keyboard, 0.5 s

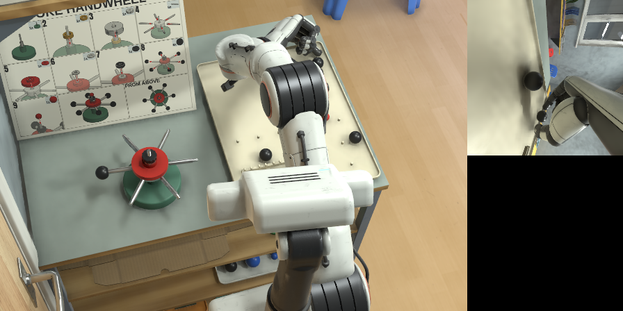R 247 1409 1199, 82 57 -1, 1 0 100, 24, tips 21 35 176, 21 99 178, 9 62 105, -14 57 94, -30 56 84. Base. Camera 2333, 3 84 54, 100 -3 0

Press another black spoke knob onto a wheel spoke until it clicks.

> x10 thumb 0 6 0 index 0 -10 -1
